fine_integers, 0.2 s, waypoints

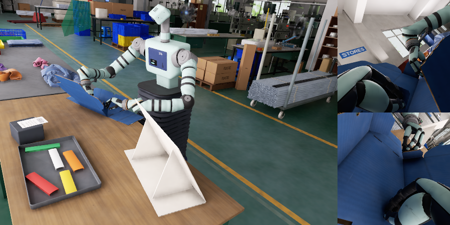R 540 -151 814, 3 0 -100, 23 97 1, 0, tips 13 34 102, 17 43 104, 4 46 104. L 524 47 849, 23 -64 -73, -45 60 -66, 2, tips 13 -32 105, 18 -47 106, 3 -46 106. Base. Camera 1300 1231 1462, -68 -61 -40, -70 71 10
53990,-15052,81355,3669,30941,73,0,1310,3441,10241,1718,4326,10358,350,4566,10406,52405,4702,84886,-8172,27632,-11259,182,1252,-3219,10465,1794,-4680,10575,290,-4643,10555,0,0,0

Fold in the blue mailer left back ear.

53953,-15152,80752,3678,30953,23,0,1310,3541,10241,1718,4425,10358,350,4666,10406,52503,4703,84843,-8163,27648,-11242,186,1278,-3198,10446,1780,-4700,10600,295,-4662,10517,-4,-2,-1
